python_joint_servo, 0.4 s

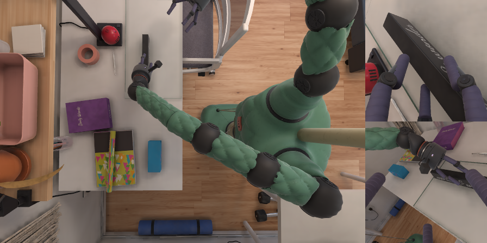R joints 59 30 17 89 61 78 28, 454 -444 985, 63 73 -25, 76 -65 1, 102. L joints -24 99 0 33 38 42 57, 619 -352 800, 0 -73 -69, -87 34 -36, 51. Torso joints 255. Camera 453 -32 1761, -2 -3 -100, -100 0 2
right.servo_j([1.038, 0.520, 0.296, 1.556, 1.060, 1.358, 0.488])
right.gripper.move(0.102)
left.servo_j([-0.424, 1.732, 0.007, 0.576, 0.660, 0.738, 0.993])
left.gripper.move(0.051)
torso.move(0.255)

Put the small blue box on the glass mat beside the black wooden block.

right.servo_j([1.038, 0.519, 0.296, 1.557, 1.061, 1.357, 0.487])
left.servo_j([-0.381, 1.331, 0.172, 0.936, 0.753, 0.659, 0.831])
left.gripper.move(0.070)
